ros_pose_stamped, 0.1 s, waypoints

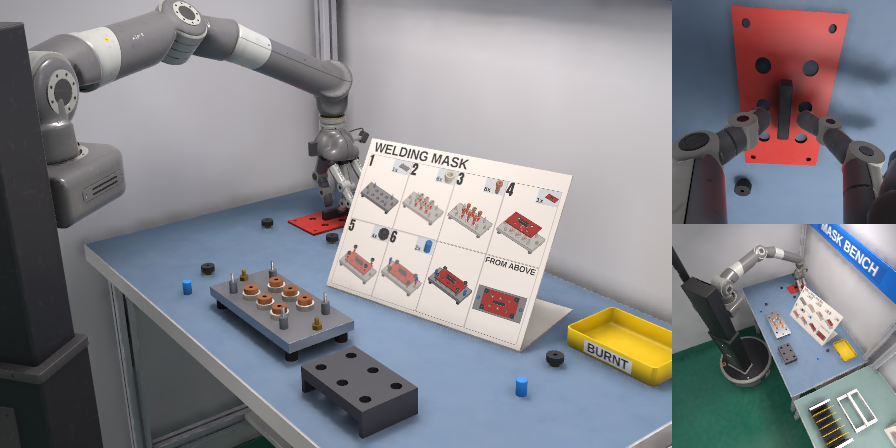R 737 -264 48, 0 0 -100, -60 -80 0, 26, tips 0 -26 176, 30 124 157, 0 24 178, -30 125 157. Base. Camera -993 -842 685, 89 30 -36, 31 -95 -3
pose: {position: {x: 0.7369, y: -0.2643, z: 0.0478}, orientation: {x: -0.950, y: 0.314, z: 0.000, w: 0.001}}
gripper: {position: 0.0264}
thumb: {thumb_x: 0.0000, thumb_y: -0.0259, thumb_z: 0.1759}
index: {index_x: 0.0303, index_y: 0.1243, index_z: 0.1571}
middle: {middle_x: 0.0000, middle_y: 0.0238, middle_z: 0.1781}
ring: {ring_x: -0.0303, ring_y: 0.1248, ring_z: 0.1566}
base: {forward: 0.0000, left: 0.0000, turn_left: 0.000}

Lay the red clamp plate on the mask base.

pose: {position: {x: 0.7369, y: -0.2656, z: 0.0323}, orientation: {x: -0.950, y: 0.311, z: 0.000, w: 0.000}}
gripper: {position: 0.0181}
thumb: {thumb_x: 0.0000, thumb_y: -0.0210, thumb_z: 0.1759}
index: {index_x: 0.0303, index_y: 0.1244, index_z: 0.1570}
middle: {middle_x: 0.0000, middle_y: 0.0188, middle_z: 0.1781}
ring: {ring_x: -0.0303, ring_y: 0.1248, ring_z: 0.1560}
